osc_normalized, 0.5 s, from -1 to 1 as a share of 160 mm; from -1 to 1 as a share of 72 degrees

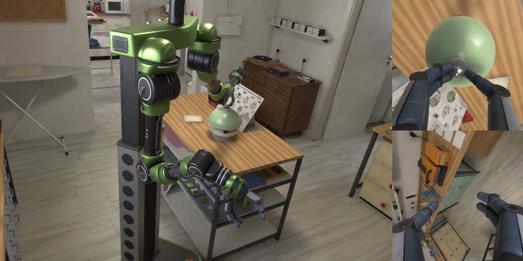R 503 -363 384, 61 -12 -78, -79 0 -62, 72, tips 0 -45 145, 12 44 147, -12 44 147. L 71 819 248, 6 2 -100, -97 -23 -7, 22, tips 0 22 145, 12 -16 147, -12 -17 147. Base. Camera 578 -1159 1093, -30 83 -47, 92 38 9

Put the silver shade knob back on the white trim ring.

[0.000, 0.002, 0.000, 0.000, 0.000, 0.000, -0.14, 0.000, 0.000, 0.000, 0.000, 0.000, 0.000, 0.000, 0.000, 0.000, 0.001, 0.006, -0.003, 0.003, -0.003, -0.406, 1.00, 0.000, -0.215, -0.113, 0.000, 0.153, -0.081, 0.000, 0.156, -0.082, 0.000, 0.000, 0.000]
